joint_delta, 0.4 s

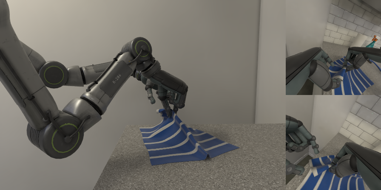R joints 20 -6 110 -23 -94 38, 644 -217 78, 10 14 -99, 80 -60 0, 0, tips 18 47 149, 20 62 150, 8 54 75, -12 51 67, -26 50 61. L joints 45 -7 56 56 -76 -8, 675 -134 104, -49 -61 -62, -78 63 0, 30, tips 18 -22 148, 18 -89 149, 7 -52 88, -12 -48 79, -25 -46 71. Torso joints 896. Camera 68 -789 309, 61 77 -20, 78 -63 -5

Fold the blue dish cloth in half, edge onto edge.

R464502503537544460500t503526489i505474488m500499501r499499500l500500500 L500500500500500500501t500500500i500500500m500500500r500500500l500500501
